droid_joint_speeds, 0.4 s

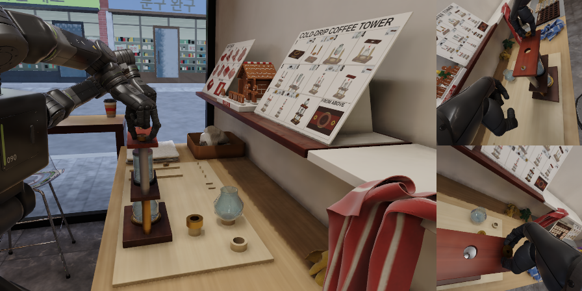R joints 136 18 -101 108 91 -85 97, 436 -12 1092, 0 0 -100, 99 -17 0, 26, tips 14 25 125, 24 65 126, 6 66 126, -10 40 66, -21 39 59. L joints 146 77 -106 126 108 -74 17, 362 254 1093, 0 0 -100, -82 57 0, 11, tips 17 -28 107, 17 -65 108, 7 -43 74, -10 -40 66, -22 -39 59. Torso joints 236. Base. Camera 642 -770 1281, 0 96 -27, 100 1 2

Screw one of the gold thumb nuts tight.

[0.00, 0.00, 0.00, 0.00, 0.00, 0.00, 0.00, 0.93, 0.003, 0.056, -0.017, -0.003, -0.019, -0.009, 0.000, -0.018, -0.011, 0.000, 0.000, -0.007, -0.001, 0.000, -0.005, 0.00, 0.00, 0.00, 0.00, 0.00, 0.00, 0.00, 0.88, 0.000, 0.000, 0.000, 0.000, 0.000, 0.000, 0.000, 0.000, 0.000, 0.000, 0.000, 0.000, 0.000, 0.000, 0.000, 0.000, 0.000, 0.000, 0.000]
